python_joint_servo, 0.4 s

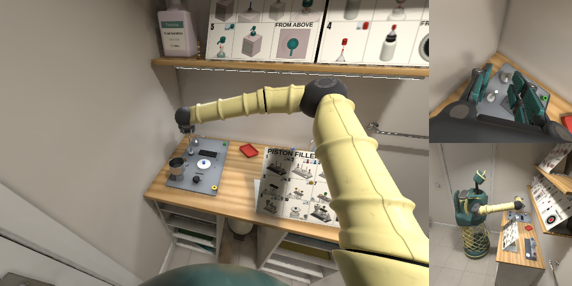R joints 110 12 69 97 59 61 86, 853 178 198, 71 15 -69, 21 -98 0, 43. Torso joints 629. Base. Camera 137 2 641, 79 2 -61, 3 -100 0
arm.servo_j([1.920, 0.217, 1.210, 1.689, 1.031, 1.060, 1.509])
arm.gripper.move(0.043)
torso.move(0.629)
base.move(0.000, 0.000, 0.000)

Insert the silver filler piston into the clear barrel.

arm.servo_j([1.902, 0.219, 1.198, 1.698, 1.002, 1.055, 1.531])
base.move(0.000, 0.000, -0.001)
